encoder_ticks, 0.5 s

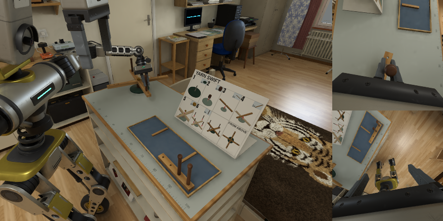R joints 152 16 -115 62 -36 114 -136, 386 -115 530, 0 0 -100, 0 -100 0, 110. L joints 109 96 -115 78 -61 77 100, 362 540 127, 27 -42 -87, -84 -55 0, 14. Torso joints 419. Base. Camera 574 -520 661, -7 82 -57, 100 8 0
3775,2227,734,2749,1643,3350,504,110,3286,3143,743,2935,1352,2924,3188,14,419,0,0,2048

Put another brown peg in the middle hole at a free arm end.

3775,2227,734,2749,1643,3350,504,110,3280,3142,738,2934,1356,2915,3183,0,419,0,0,2048
